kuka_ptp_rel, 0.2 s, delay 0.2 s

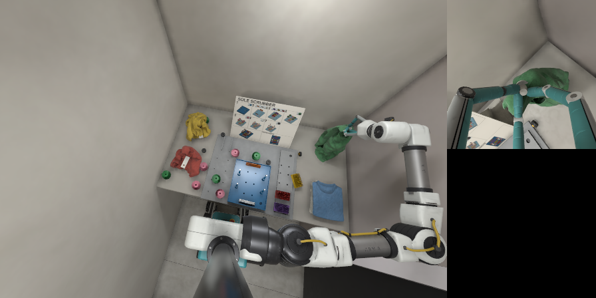R joints 78 84 -66 88 -101 67 -5, 610 -562 1118, 56 -10 -82, -82 -20 -54, 7, tips 0 -9 199, 5 13 199, -8 -2 198. Torso joints 415. Base. Camera 43 -3 1917, 40 7 -92, 16 -99 -1

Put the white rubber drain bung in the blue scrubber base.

GRIP(0.0)
